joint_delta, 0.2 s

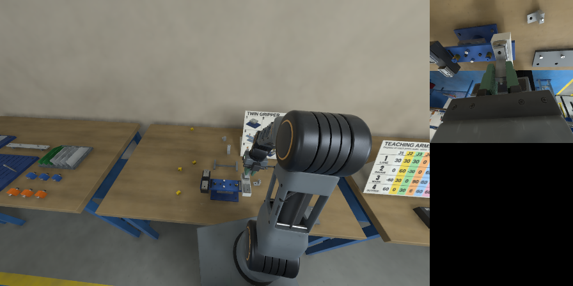R joints 19 10 130 11 47 -14, 363 -75 178, -7 17 -98, -22 -96 -15, 19. Torso joints 585. Base. Head -10 46. Camera 19 152 763, 68 -12 -72, -17 -98 0

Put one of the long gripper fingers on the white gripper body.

R500501498495495503481 B500500500 E501500
